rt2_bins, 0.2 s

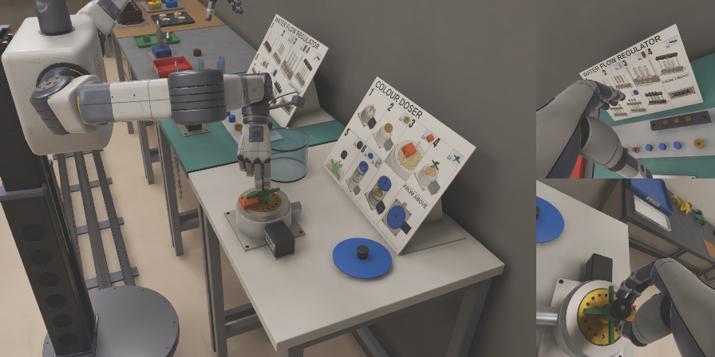R 484 -265 132, 1 0 -100, -21 -98 0, 23, tips 8 28 123, 24 65 125, 6 65 125, -10 43 56, -22 42 51. L 479 277 384, 0 0 -100, -86 -52 0, 96, tips 15 12 123, 21 -106 124, 4 -106 125, -13 -107 122, -28 -104 102. Base. Camera 289 -1259 809, 17 82 -55, 98 -21 0

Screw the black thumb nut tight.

0 128 129 133 128 128 128 163 129 121 128 128 134 128 128 134 128 128 128 129 128 128 129 128 128 128 128 128 128 0 128 128 128 128 128 128 128 128 128 128 128 128 128 128 128 128 128 128
